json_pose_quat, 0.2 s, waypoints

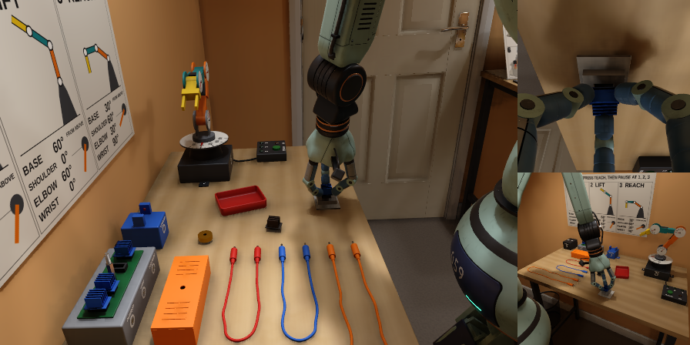R 252 -224 41, 0 -28 -96, 86 -49 15, 21, tips 0 -18 147, 17 10 147, -15 9 146. Base. Camera 371 509 433, 3 -90 -43, -100 0 -6
{"arm": {"position": [0.252, -0.224, 0.041], "rotation": [0.125, 0.860, 0.489, -0.071], "gripper": 0.021, "thumb": [0.000, -0.018, 0.147], "index": [0.017, 0.010, 0.147], "middle": [-0.015, 0.009, 0.146]}, "base": [0.000, 0.000, 0.000]}

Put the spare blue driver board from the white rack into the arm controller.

{"arm": {"position": [0.252, -0.224, 0.057], "rotation": [0.125, 0.861, 0.489, -0.071], "gripper": 0.006, "thumb": [0.000, -0.013, 0.145], "index": [0.010, 0.004, 0.144], "middle": [-0.010, 0.005, 0.144]}, "base": [0.000, 0.001, 0.000]}
